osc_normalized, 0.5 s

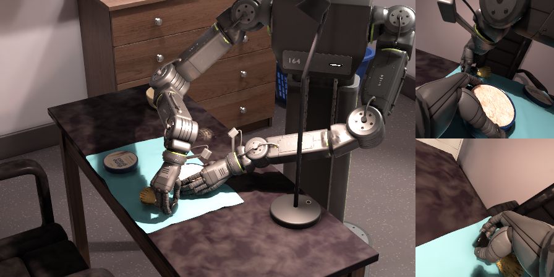R 538 -311 28, -3 5 -100, 95 -29 -4, 25, tips 12 20 104, 20 59 105, 6 56 104, -9 36 48, -18 35 43. L 400 -294 36, -27 -81 -52, -95 32 0, 81, tips 14 14 101, 18 -92 103, 3 -91 104, -11 -89 102, -24 -84 87. Camera 1942 194 1104, -83 -24 -51, -27 96 -1

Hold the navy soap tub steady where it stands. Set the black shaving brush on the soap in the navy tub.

[-0.017, -0.008, 0.275, 0.008, -0.013, 0.454, 0.77, 0.001, 0.029, -0.012, 0.000, -0.014, -0.007, -0.003, -0.021, -0.010, 0.005, 0.002, -0.007, 0.000, 0.000, 0.000, 0.000, 0.000, 0.000, 0.000, 0.000, 0.000, -0.93, -0.014, 0.002, -0.004, 0.000, 0.000, 0.000, 0.000, -0.006, 0.002, 0.005, 0.010, 0.001, 0.000, 0.000, 0.000]
